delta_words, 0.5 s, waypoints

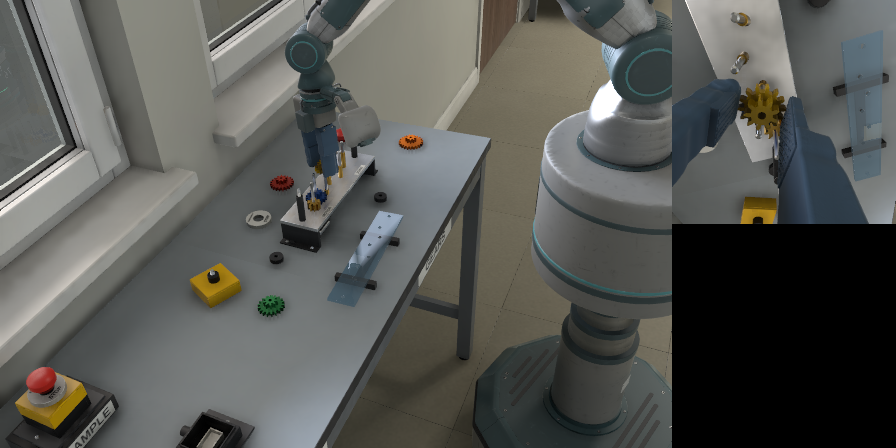R -71 737 1130, 6 99 -8, 57 -10 -81, 37. Base. Camera 858, -5 61 79, 100 8 0

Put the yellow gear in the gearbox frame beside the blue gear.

R down 14 tipaway 0 close 6 B500500500
